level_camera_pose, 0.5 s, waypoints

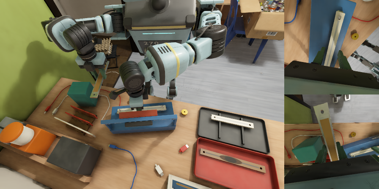R -252 452 427, 0 100 0, 100 0 -9, 31. L -71 522 289, 0 100 0, -3 0 100, 42. Camera 624, -9 82 56, 99 11 0
R437613357500600500600500491031 L482630322500600500497500600042

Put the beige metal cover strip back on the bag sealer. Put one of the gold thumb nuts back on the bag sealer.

R437613357500600500600500491020 L497621328500600500470500595044
